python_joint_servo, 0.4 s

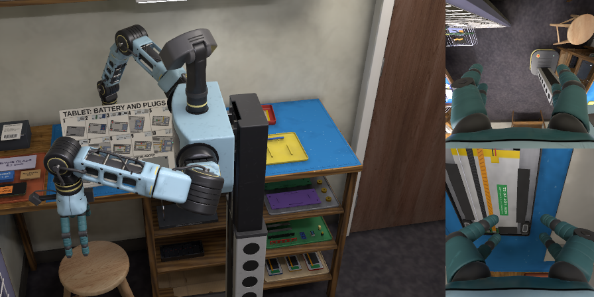R joints -49 136 -30 89 2 28 34, 351 -567 908, 4 0 -100, -7 100 0, 62, tips 19 -39 124, 19 39 124, -19 42 128, -19 -40 126. L joints -1 120 20 96 123 -104 106, 388 409 1288, 0 0 -100, 0 -100 0, 112, tips 19 66 131, 19 -66 131, -19 -66 131, -19 66 131. Torso joints 788. Base. Camera 207 1409 2227, -13 -80 -59, -99 16 1
right.servo_j([-0.852, 2.375, -0.521, 1.556, 0.028, 0.484, 0.585])
right.gripper.move(0.062)
right.move_thumb(0.019, -0.039, 0.124)
right.move_index(0.019, 0.039, 0.124)
right.move_middle(-0.019, 0.042, 0.128)
right.move_ring(-0.019, -0.040, 0.126)
left.servo_j([-0.011, 2.102, 0.357, 1.680, 2.154, -1.807, 1.852])
left.gripper.move(0.112)
left.move_thumb(0.019, 0.066, 0.131)
left.move_index(0.019, -0.066, 0.131)
left.move_middle(-0.019, -0.066, 0.131)
left.move_ring(-0.019, 0.066, 0.131)
torso.move(0.788)
base.move(0.000, 0.000, 0.000)

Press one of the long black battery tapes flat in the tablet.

right.servo_j([-0.893, 2.376, -0.425, 1.480, -0.067, 0.525, 0.751])
right.gripper.move(0.028)
right.move_thumb(0.019, -0.021, 0.109)
right.move_index(0.019, 0.021, 0.109)
right.move_middle(-0.019, 0.024, 0.110)
right.move_ring(-0.019, -0.022, 0.109)
left.servo_j([-0.010, 2.101, 0.356, 1.680, 2.154, -1.807, 1.852])
